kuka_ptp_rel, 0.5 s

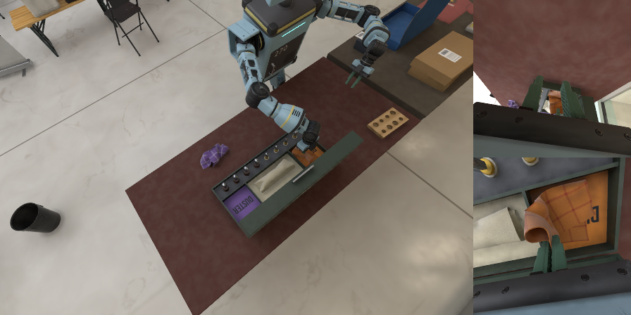R joints 101 33 -109 62 -82 71 -152, 589 -300 909, 0 0 -100, 0 100 0, 3. L joints 85 48 -72 102 98 -73 -40, 471 158 1014, 0 -50 -87, 100 0 0, 30. Torso joints 494. Base. Camera 890 -882 2036, -40 21 -89, 61 79 -9

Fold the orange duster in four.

R: PTP_REL {A1 0.93, A2 -0.69, A3 -2.03, A4 -0.01, A5 1.50, A6 -0.96, A7 0.24}
R: GRIP(0.1)
L: PTP_REL {A1 0.03, A2 -0.04, A3 0.00, A4 0.00, A5 -0.02, A6 -0.02, A7 0.05}
SET_base({forward 0.0, left -2.3, turn_left 0.00})
